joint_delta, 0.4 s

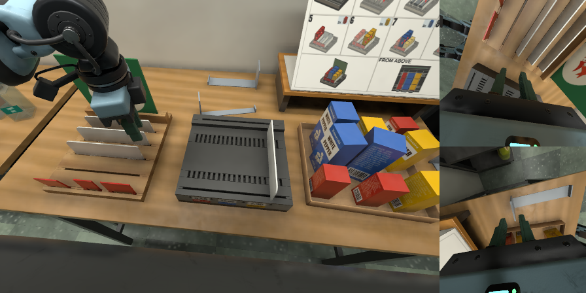R joints 131 71 -98 73 93 -95 93, 511 -577 952, 0 0 -100, -100 2 0, 26. L joints 138 48 -101 118 -78 87 -3, 445 207 966, 0 1 -100, 95 31 1, 28. Torso joints 380. Base. Camera 197 6 1272, 58 5 -81, 8 -100 0

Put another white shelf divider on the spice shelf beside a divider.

R503500501501499497500500 L492613503502479527236500 T498 B500500500
